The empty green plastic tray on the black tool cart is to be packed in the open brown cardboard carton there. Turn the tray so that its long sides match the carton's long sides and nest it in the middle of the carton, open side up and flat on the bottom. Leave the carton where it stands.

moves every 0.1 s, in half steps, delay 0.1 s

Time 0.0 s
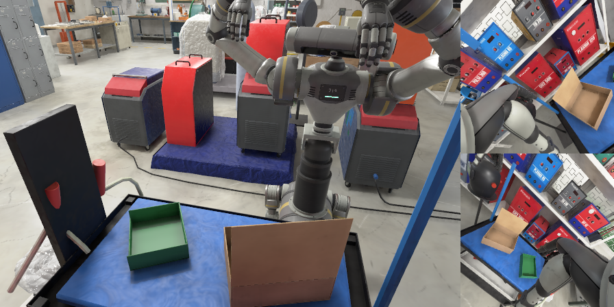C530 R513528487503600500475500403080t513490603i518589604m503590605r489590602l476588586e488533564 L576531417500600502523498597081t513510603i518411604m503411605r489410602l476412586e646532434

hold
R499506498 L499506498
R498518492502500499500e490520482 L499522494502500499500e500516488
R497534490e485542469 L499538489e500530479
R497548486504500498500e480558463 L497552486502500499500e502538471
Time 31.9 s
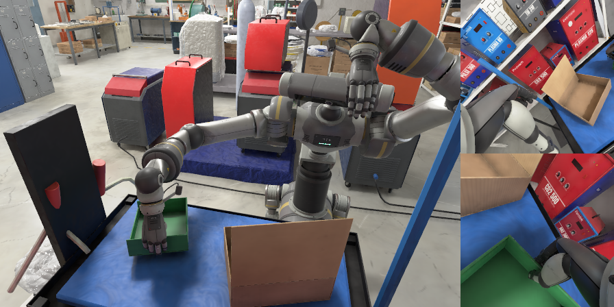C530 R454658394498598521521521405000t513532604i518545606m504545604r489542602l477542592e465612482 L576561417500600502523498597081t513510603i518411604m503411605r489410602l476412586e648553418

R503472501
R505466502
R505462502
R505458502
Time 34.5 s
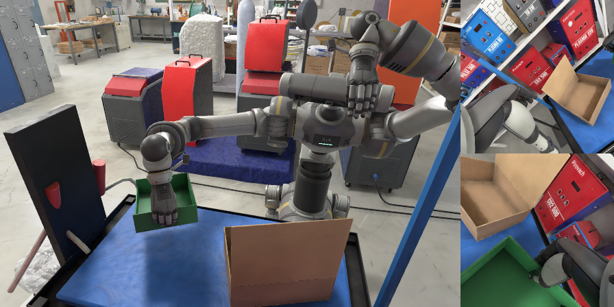C530 R463634397496598520531521407000t512532604i518545606m503545604r490543603l477542592e465605483 L576561417500600502523498597081t513510603i518411604m503411605r489410602l476412586e648553417

R535490506502482499500
R540490506502482499500
R544492505502480499500
R550492504500478500500
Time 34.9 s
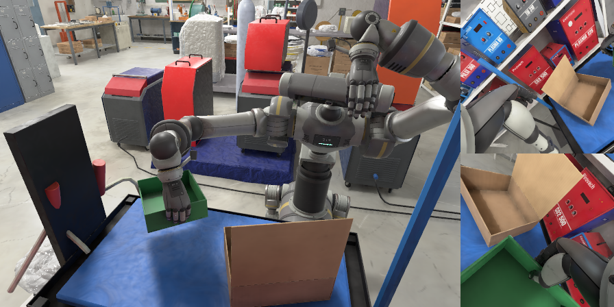C530 R471632398494598520544521413000t512532604i518545606m503545604r490543603l477542592e465605483 L576561417500600502523498597081t513510603i518411604m503411605r489410602l476412586e648553417

R556490506500476500500
R559490508502472499500
R564492508502470499500
R567494506502470499500
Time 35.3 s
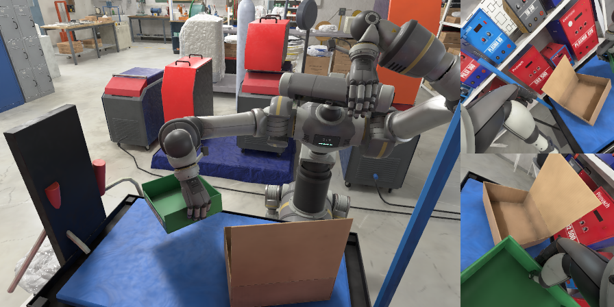C530 R485631400490598518563520425000t512532604i518545606m503545604r490543603l477542592e465605482 L576561417500600502523498597081t513510603i518411604m503411605r489410602l476412586e648553417

R570494507502470499500
R571494509502468499500e506494485
R575496507499466498500
R575498504499466498500
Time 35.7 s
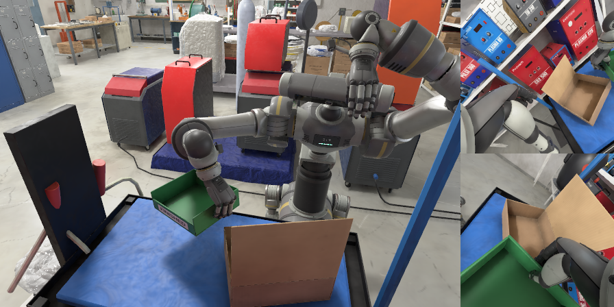C530 R498630402487598516577520439000t512532604i518545606m503545604r490543603l477542592e466605479 L576561417500600502523498597081t513510603i518411604m503411605r489410602l476412586e648553418

R577502503502466499500
R576500502502468499500
R575498500502468499500
R572496499500468500500
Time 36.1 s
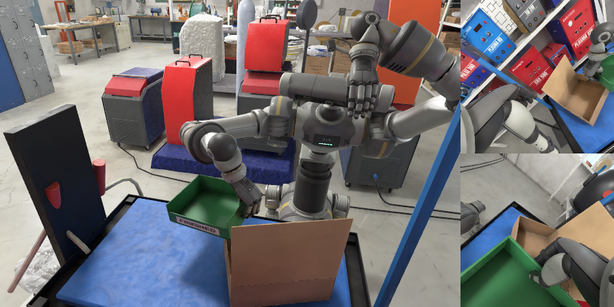C530 R515630403485598512590519461000t512532604i518545606m503545604r490543603l477542592e468605472 L576561417500600502523498597081t513510603i518411604m503411605r489410602l476412586e648553417

R571500495500468500500
R568504495500470500500
R562504493500472500500
R558502493500474500500
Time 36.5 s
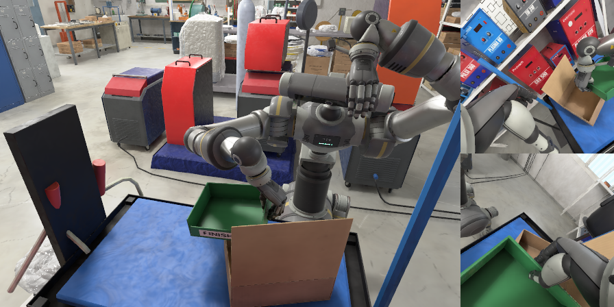C530 R529630402483598508597518483000t512532604i518545606m503545604r490543603l477542592e474606462 L576561417500600502523498597081t513510603i518411604m503411605r489410602l476412586e648553418

R552502492500476500500
R549502489500478500500t501520491m501496498r500497499
R544502489500480500500e527494467
R540502489500482500500
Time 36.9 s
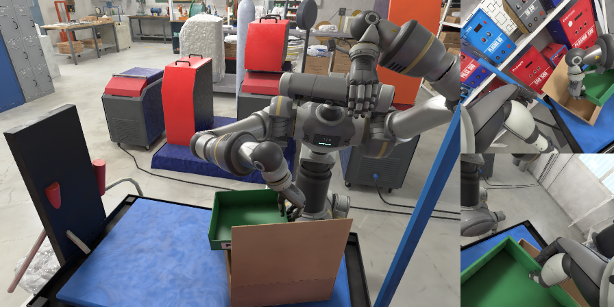C530 R540631400483598505598517501000t512532604i518545606m504544604r489543603l477542592e480606454 L576561417500600502523498597081t513510603i518411604m503411605r489410602l476412586e648553418

R535500490500484500500
R530502488500486500500
R527502487498488501500
R525502487498490501500
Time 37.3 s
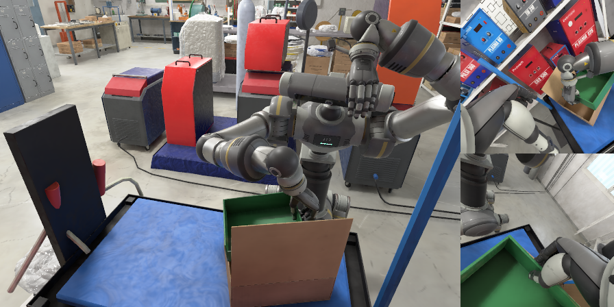C530 R547632397483598503598517512000t512532604i518545606m504544604r489542603l477542592e485606447 L576561417500600502523498597081t513510603i518411604m503411605r489410602l476412586e648553418

R518500488500492500500
R514500488500494500500
R510502490499496503500
R509502491499496503500
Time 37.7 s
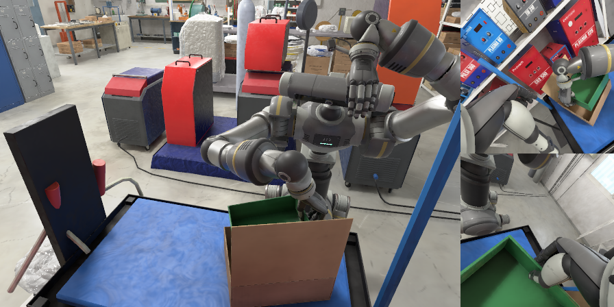C530 R551632394483599502597516518000t512532604i518545606m504544604r489542603l477542592e489606443 L576561417500600502523498597081t513510603i518411604m503411605r489410602l476412586e648553418

R507500492m500497498r501496499
R503498494
R503498496
hold
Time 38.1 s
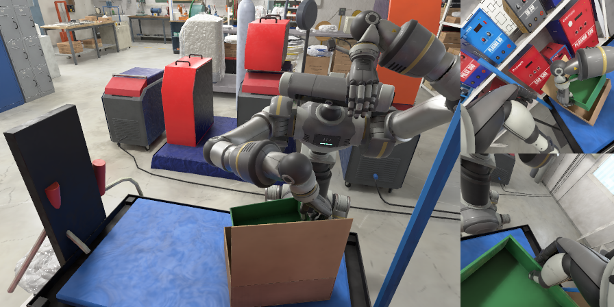C530 R552632393482598502597517519000t512532604i518545606m504544603r489542603l477542592e491606442 L576561417500600502523498597081t513510603i518411604m503411605r489410602l476412586e648553418

R502500499
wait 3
R500500500
R499502498500500500500
R498504496
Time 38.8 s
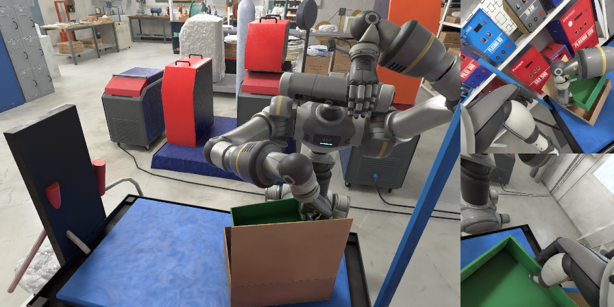C530 R552632392482598501597517519000t512532604i518545606m504544603r489542603l477542592e491606441 L576561417500600502523498597081t513510603i518411604m503411605r489410602l476412586e648553418

R499504498500500500500
R499508498499500498500
R497510499
R497514499501500497500
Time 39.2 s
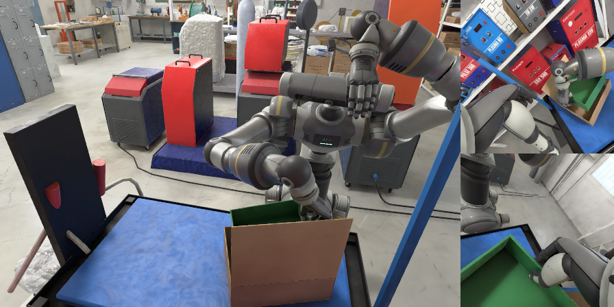C530 R552634392484599501597516519000t512532604i518545606m504544603r489542603l477542592e491607442 L576561417500600502523498597081t513510603i518411604m503411605r489410602l476412586e648553418

R500516500501498497500t501520491m499498499
R499518498500498496500
R497520499
R496522500500500496500
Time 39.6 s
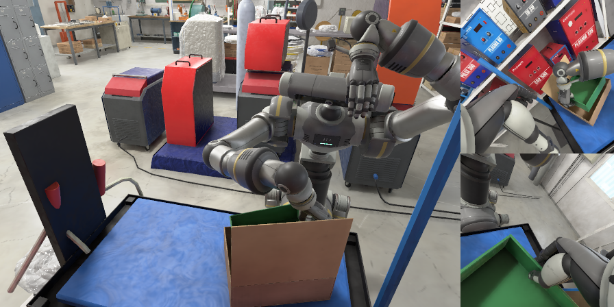C530 R552638392487599501597512520000t512532604i518545606m503544603r489542603l477542592e490610443 L576561417500600502523498597081t513510603i518411604m503411605r489410602l476412586e648553418

R497522499500500496500
R497524499500500496500
R497526499500500496500
R497524499502500495500
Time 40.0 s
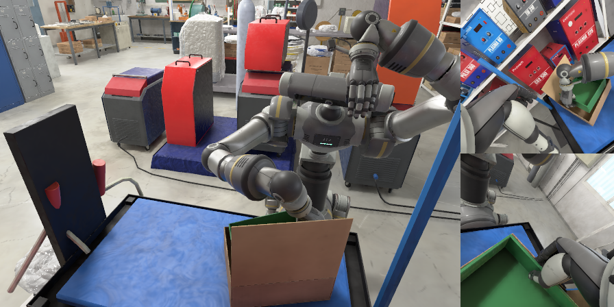C530 R551644391491600502598508520000t512532604i518545606m503544603r489542603l477542592e489614444 L576561417500600502523498597081t513510603i518411604m503411605r489410602l476412586e648553418

R497524499502500495500
R497524499499500494500
R496526502499500494500
R498524501500500496500
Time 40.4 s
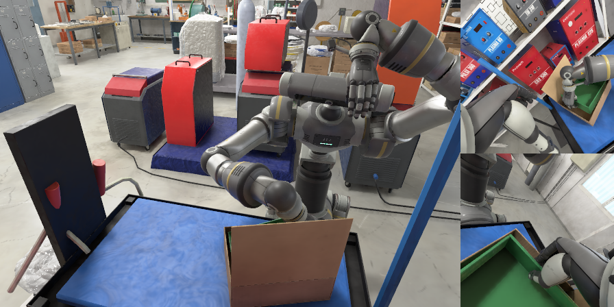C530 R551649391497600502598503520000t512532604i518545606m503544603r489542603l477542592e488618446 L576561417500600502523498597081t513510603i518411604m503411605r489410602l476412586e648553418

R500526500502498495500
R499524498502498495500
R498524501500500496500
R500522500500500496500
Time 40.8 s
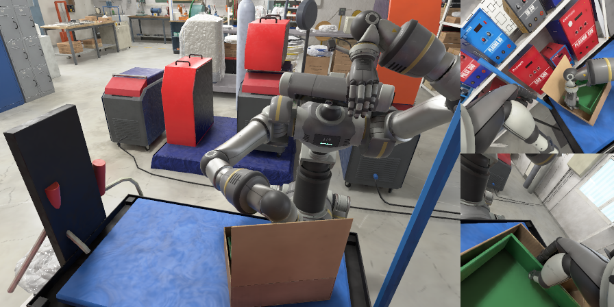C530 R551654391501600503598499521000t513532604i518545606m503544603r489541603l477542592e488621446 L576561417500600502523498597081t513510603i518411604m503411605r489410602l476412586e648553418

R500522500502498495500
R500520500
R498516501500500496500
R498514501500498496500m501498500r501496498
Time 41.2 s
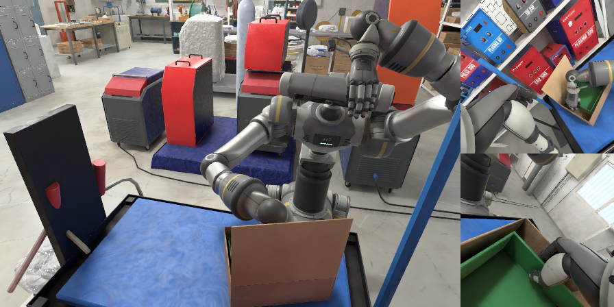C530 R551659391504600503598495522000t513533604i518545606m503544603r489542603l477542592e488624447 L576561417500600502523498597081t513510603i518411604m503411605r489410602l476412586e648553418

R500514500
R502510499501500497500
R499508498
R499506498
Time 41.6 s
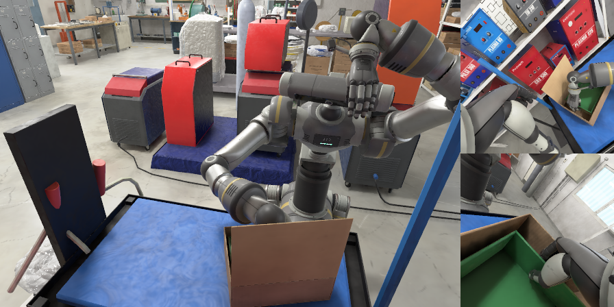C530 R551662391507600503597493523000t513533604i518545606m504544604r490542603l477542592e488626448 L576561417500600502523498597081t513510603i518411604m503411605r489410602l476412586e648553418

hold
hold
hold
R501500502
R501502502501500497500
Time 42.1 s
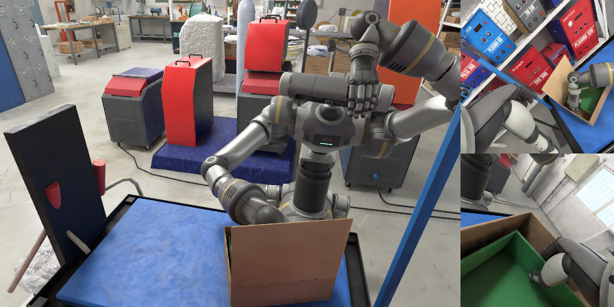C530 R551663391507600503597492522000t513533604i518545606m504544604r490542603l477542592e488627448 L576561417500600502523498597081t513510603i518411604m503411605r489410602l476412586e648553418

hold
R500502500501500497500t500518492r501495497
R500504500500498496500
R499506503
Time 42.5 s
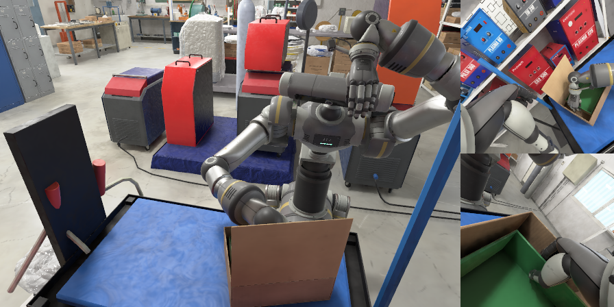C530 R551664391509600504597490523000t513533604i518545606m504544604r490542603l477542592e488627448 L576561417500600502523498597081t513510603i518411604m503411605r489410602l476412586e648553418

R499504503501500497500
R500504500501500497500
R502504499500500496500
hold
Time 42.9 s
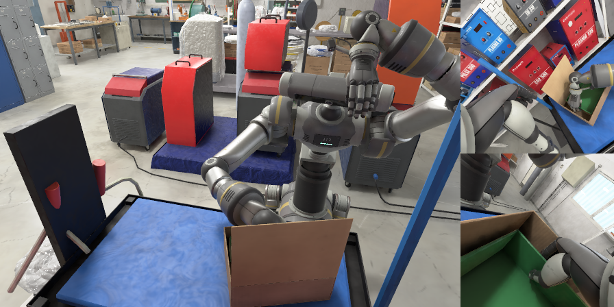C530 R551665392512599504596488523000t513533604i518545606m504544604r490542603l477542592e488628449 L576561417500600502523498597081t513510603i518411604m503411605r489410602l476412586e648553418

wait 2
Rt500509497i499493497m500499499r500498499
Rt500501500i500499500m500499500r500499500
Rt500499500i500501500m500501500r500501500l500501500
hold
R500502500t500499500i500501500m500501500r500501499l500502500
Ri500501500m500502500r500501500l500502500
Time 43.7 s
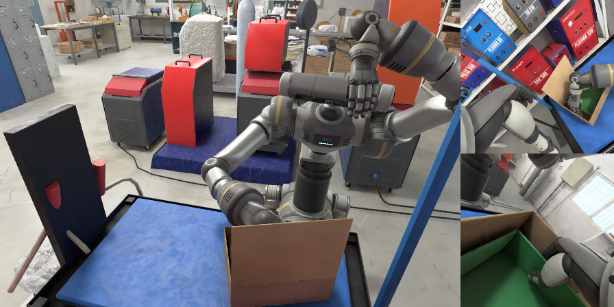C530 R551665392513599504596487523002t513531604i517547606m504545604r490543603l477543592e488629449 L576561417500600502523498597081t513510603i518411604m503411605r489410602l476412586e648553418

Rt500497500i500504500m500504500r500504500l500504500
Rt500496499i500503499
Rt500497499l500503500
Rt500499501i500503500m500502501r500505500l500505500
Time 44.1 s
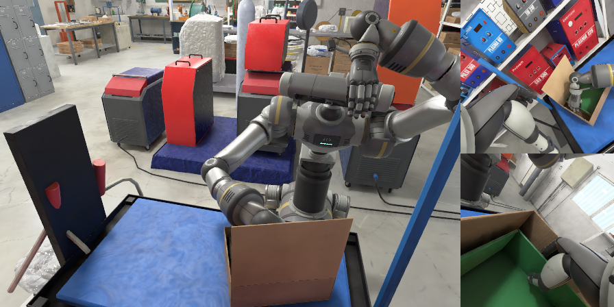C530 R551665392513599504596487523008t513528604i517549605m504549604r490547603l477547592e488629449 L576561417500600502523498597081t513510603i518411604m503411605r489410602l476412586e648553418

Rt500500501i500502500r500505500l500506500
hold
hold
hold
R500498500501500497500m499501500
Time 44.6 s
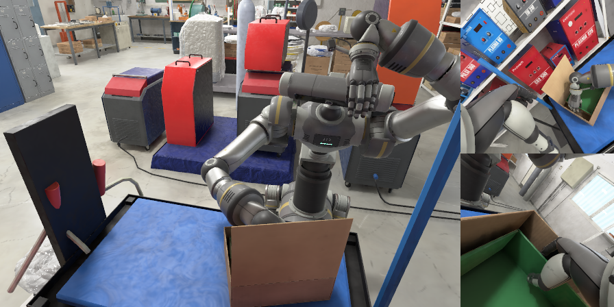C530 R551665392513599504596487523011t513527604i517552605m504551605r490552603l477553592e488629449 L576561417500600502523498597081t513510603i518411604m503411605r489410602l476412586e648553418

R499494498
R498492496502500495500
R498490496501502493500
R499490498501502490500
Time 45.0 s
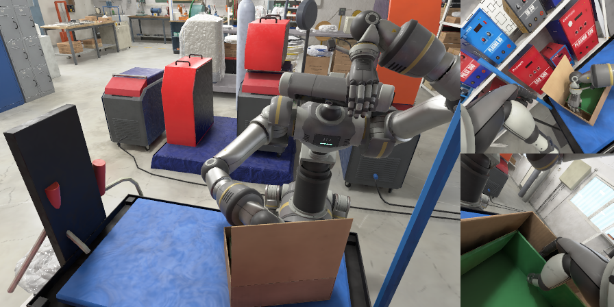C530 R551664391515599504596484523011t513527604i517552605m503551605r490552603l477553592e488629449 L576561417500600502523498597081t513510603i518411604m503411605r489410602l476412586e648553418

R499488498501502490500
R501490497501502493500
R501490497500502491500
R498490496501502490500
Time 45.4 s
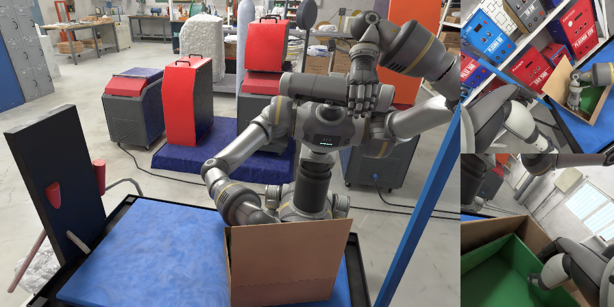C530 R552661391522598505595478521011t513527604i517552605m503551605r490552603l477553592e488630449 L576561417500600502523498597081t513510603i518411604m503411605r489410602l476412586e648553418

R498490496501502490500
R501490497501502490500
R502490499501502490500
R502490499500502488500
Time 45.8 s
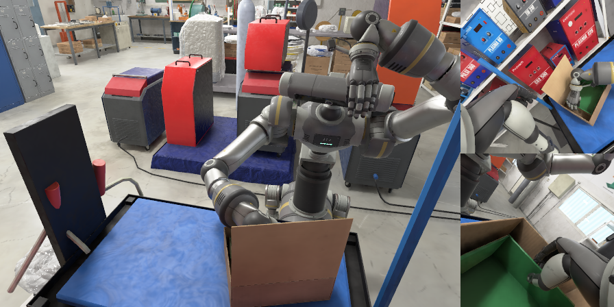C530 R552659390529596505593471520011t513527604i517552605m503551605r490552603l477553592e488631450 L576561417500600502523498597081t513510603i518411604m503411605r489410602l476412586e648553418

R502490499500502488500
R502490499501500490500
R504492500501500490500
R507496501501502490500
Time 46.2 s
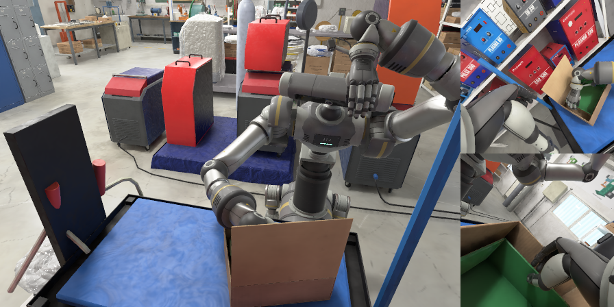C530 R552657390537593505591463519012t513527605i517552605m503551605r490552603l477553592e487632451 L576561417500600502523498597081t513510603i518411604m503411605r489410602l476412586e648553418

R505500502501502493500
R504500500
R506500499501500497500
R507500501
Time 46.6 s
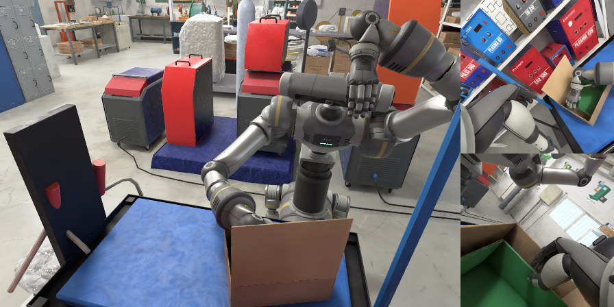C530 R554656390542591506589458518012t513527605i517552605m503551605r490552603l477553592e488633451 L576561417500600502523498597081t513510603i518411604m503411605r489410602l476412586e648553418

R505500502500500500500
hold
R503500501
R503502501
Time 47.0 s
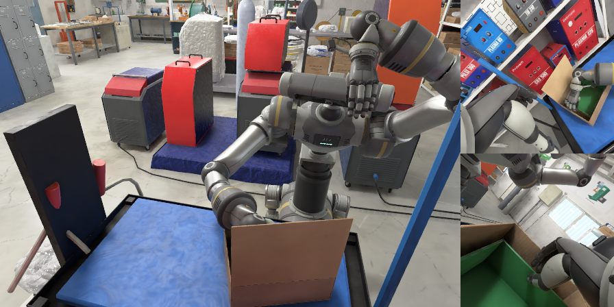C530 R555656390542590506589458518012t513527605i517552605m503551605r490552603l477553592e488634451 L576561417500600502523498597081t513510603i518411604m503411605r489410602l476412586e648553418

Rt500501500
hold
hold
R498492501
R496484500
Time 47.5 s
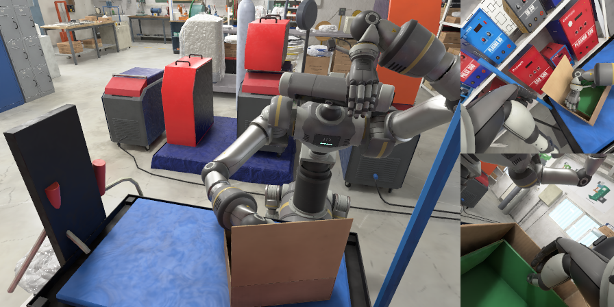C530 R555656390542591506589458518012t513527605i517552605m503551605r490552603l477553592e488634451 L576561417500600502523498597081t513510603i518411604m503411605r489410602l476412586e648553418

R490472499
R488464500
R487458498
R487460498
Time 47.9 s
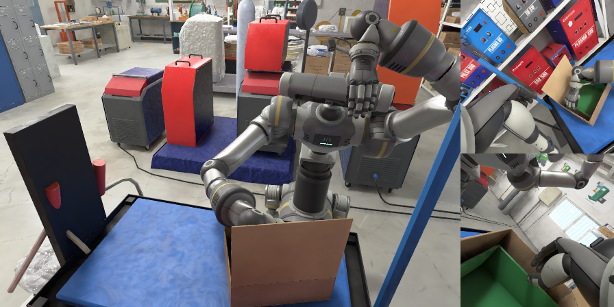C530 R554651390542591506589458518011t513528605i517552605m503551605r490552603l477553592e487631451 L576561417500600502523498597081t513510603i518411604m503411605r489410602l476412586e648553418

R490468499
R495480498
R497490499
R500496500
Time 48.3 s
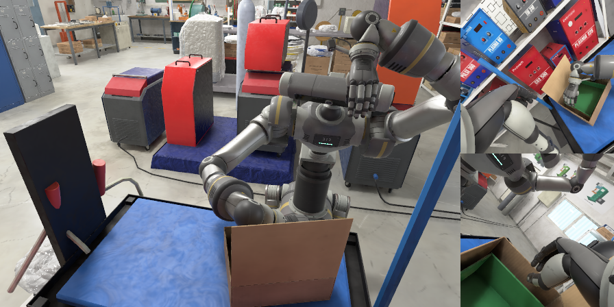C530 R551644390542591506589458518011t513528605i517552605m503551605r490552603l477553592e486628450 L576561417500600502523498597081t513510603i518411604m503411605r489410602l476412586e648553418

hold
hold
R500498500t500498500i500501500m500502500r500502500l500502500
Rt500495500i500505500m500505500r500505500l500505500
R500494500500502500500t500491500i500508500m500508500r500508500l500508500
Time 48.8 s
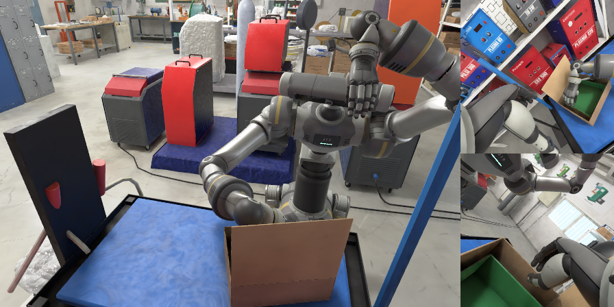C530 R551643390542591506589458518012t513527605i517552605m503552605r490552603l477554592e486628450 L576561417500600502523498597081t513510603i518411604m503411605r489410602l476412586e648553418

R500490500t500489500i500510500m500510500r500508500l500509500
R498484501501504502500t500489500i500511500m500511500r500509500l500510500
R498482501501506502500t500489500i500511500m500511500r500510500l500510500
R496480502501506502500t500489500i500511500m500511500r500511500l500509500
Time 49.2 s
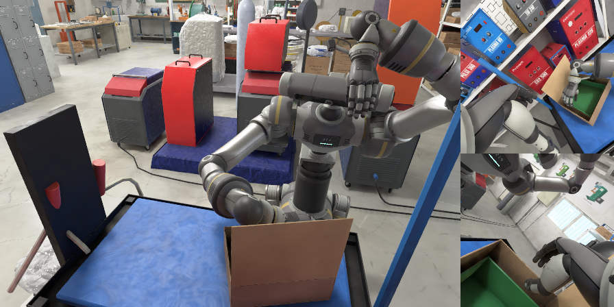C530 R551641390542591505589458516034t513516605i517563605m503563605r490562603l477565592e486627451 L576561417500600502523498597081t513510603i518411604m503411605r489410602l476412586e648553418

R496478502501508502500t500488500i500511500m501511500r500512499l500508499
R496474505500510504500t500488500i500511500m501511500r500512499l500508498
R494472506500510504500t500489500i500511500m500511500r500511500l500509496
R489470506502512504500t500489499i500508500m500511500r500510500l500510495
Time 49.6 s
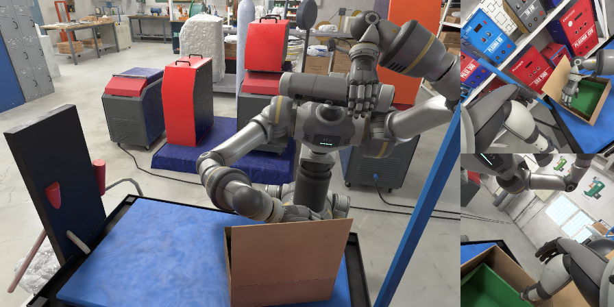C530 R551636390540592503591460510063t512502605i518577605m504577605r490577602l477576591e483624452 L576561417500600502523498597081t513510603i518411604m503411605r489410602l476412586e648553418

R486470508503514505500t500492498i500506499m500509500r500509500
R485470510503516505500i500504499
R483472511503516505500i500503499l499505497
R480472513501516506500r500501500
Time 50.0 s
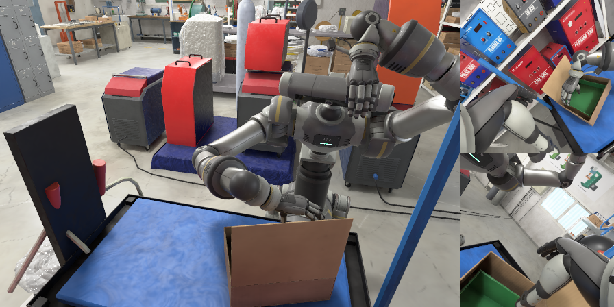C530 R548630392537593501593463500080t512491603i518587605m504589606r490589602l478583588e480620455 L576561417500600502523498597081t513510603i518411604m503411605r489410602l476412586e648553418

R476472515501518506500
R472472515503518505500
R470472516502516504500
R470474516500516504500
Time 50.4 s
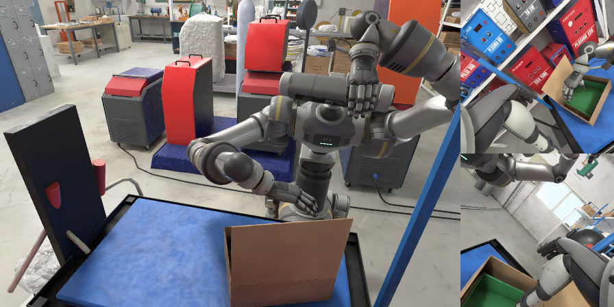C530 R543624395532595498594468487080t512490603i518588605m504590605r490590602l477585587e475616461 L576561417500600502523498597081t513510603i518411604m503411605r489410602l476412586e648553418

R470476516501514506500
R469478519503512505500
R469480519502512504500
R468480517502510504500
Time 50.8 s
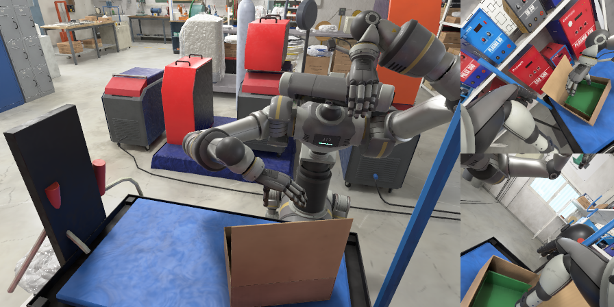C530 R536618399529596495593471476080t512490603i518588605m504590605r490590602l477585587e471612468 L576561417500600502523498597081t513510603i518411604m503411605r489410602l476412586e648553418

R470482516502508504500
R474486514501506502500
R477488513501506502500
R481490511
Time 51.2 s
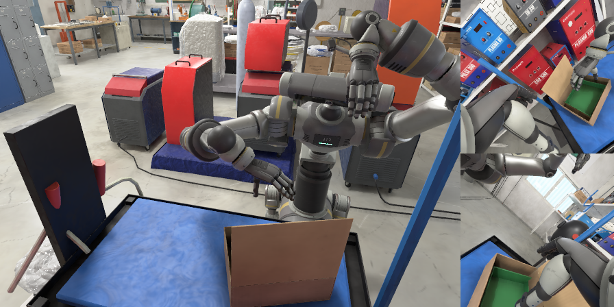C530 R530615402526596494592473470080t512490603i518588605m504590605r490590602l477586587e468610473 L576561417500600502523498597081t513510603i518411604m503411605r489410602l476412586e648553418

R485494510500502500500
R489496506500502500500
R495498503
hold
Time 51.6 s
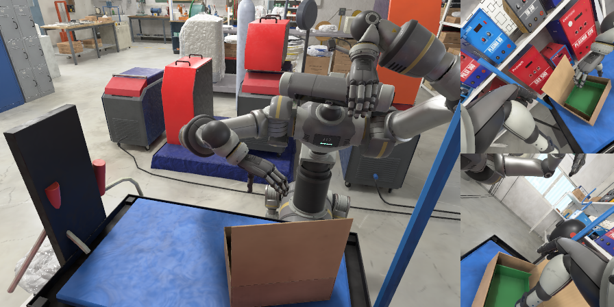C530 R527613404526596494591474468080t512490603i518588605m504590605r490590602l477586587e467609476 L576561417500600502523498597081t513510603i518411604m503411605r489410602l476412586e648553418

hold
hold
hold
R500500500
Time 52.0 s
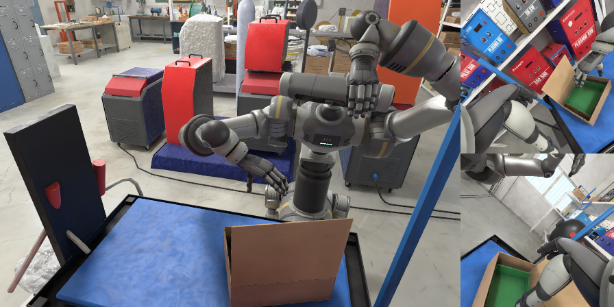C530 R526613404525597494591474468080t512490603i518588605m504590605r490590602l477586587e467609476 L576561417500600502523498597081t513510603i518411604m503411605r489410602l476412586e648553418

hold
hold
hold
hold
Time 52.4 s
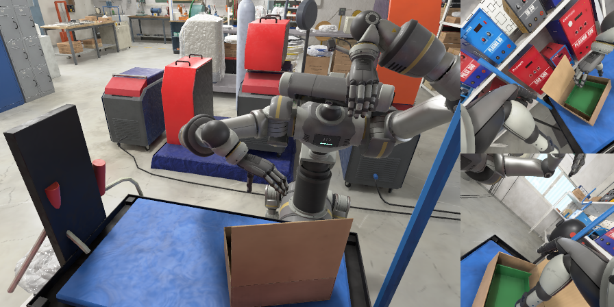C530 R526613404525597494591474468080t512490603i518588605m504590605r490590602l477587586e467609476 L576561417500600502523498597081t513510603i518411604m503411605r489410602l476412586e648553418

done
